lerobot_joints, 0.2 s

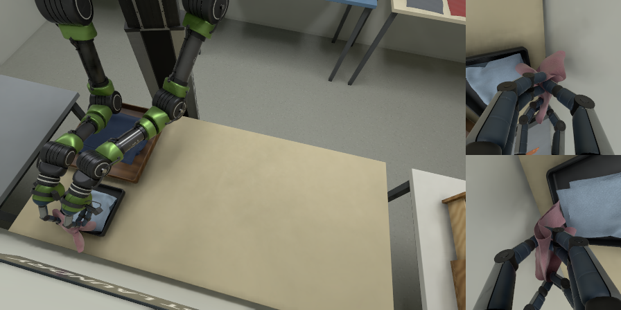R joints 11 8 109 -16 -50 -151, 649 -348 139, 50 -6 -86, -72 52 -46, 0, tips 0 -8 146, 12 5 147, -12 6 148. L joints -40 38 66 -7 -37 -168, 679 -266 161, 35 -31 -88, 76 -45 46, 0, tips 0 7 143, 12 -4 146, -12 -3 145. Torso joints 607. Base. Camera 911 208 1016, -46 8 -88, 10 99 3
{"right_j1.pos": 10.7, "right_j2.pos": 7.7, "right_j3.pos": 108.8, "right_j4.pos": -16.3, "right_j5.pos": -49.6, "right_j6.pos": -150.9, "right_grip.pos": 0, "right_thumb_x.pos": 0.0, "right_thumb_y.pos": -8.4, "right_thumb_z.pos": 146.2, "right_index_x.pos": 11.5, "right_index_y.pos": 5.3, "right_index_z.pos": 147.5, "right_middle_x.pos": -11.5, "right_middle_y.pos": 5.6, "right_middle_z.pos": 147.9, "left_j1.pos": -39.5, "left_j2.pos": 38.1, "left_j3.pos": 66.4, "left_j4.pos": -7.0, "left_j5.pos": -37.0, "left_j6.pos": -167.6, "left_grip.pos": 0, "left_thumb_x.pos": 0.0, "left_thumb_y.pos": 7.3, "left_thumb_z.pos": 143.3, "left_index_x.pos": 11.5, "left_index_y.pos": -3.9, "left_index_z.pos": 145.7, "left_middle_x.pos": -11.5, "left_middle_y.pos": -3.0, "left_middle_z.pos": 145.4, "t1.pos": 607.3, "forward.pos": 0.0, "left.pos": 0.0, "turn_left.pos": 0.0}

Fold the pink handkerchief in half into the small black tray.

{"right_j1.pos": 9.6, "right_j2.pos": 7.3, "right_j3.pos": 107.3, "right_j4.pos": -18.1, "right_j5.pos": -48.2, "right_j6.pos": -148.9, "right_grip.pos": 0, "right_thumb_x.pos": 0.0, "right_thumb_y.pos": 22.2, "right_thumb_z.pos": 127.3, "right_index_x.pos": 11.5, "right_index_y.pos": -19.0, "right_index_z.pos": 134.4, "right_middle_x.pos": -11.5, "right_middle_y.pos": -19.6, "right_middle_z.pos": 133.8, "left_j1.pos": -38.8, "left_j2.pos": 37.2, "left_j3.pos": 65.9, "left_j4.pos": -6.9, "left_j5.pos": -35.3, "left_j6.pos": -167.7, "left_grip.pos": 0, "left_thumb_x.pos": 0.0, "left_thumb_y.pos": -15.4, "left_thumb_z.pos": 129.5, "left_index_x.pos": 11.5, "left_index_y.pos": 15.9, "left_index_z.pos": 134.6, "left_middle_x.pos": -11.5, "left_middle_y.pos": 16.0, "left_middle_z.pos": 134.4, "t1.pos": 607.3, "forward.pos": 0.0, "left.pos": -0.1, "turn_left.pos": 0.0}
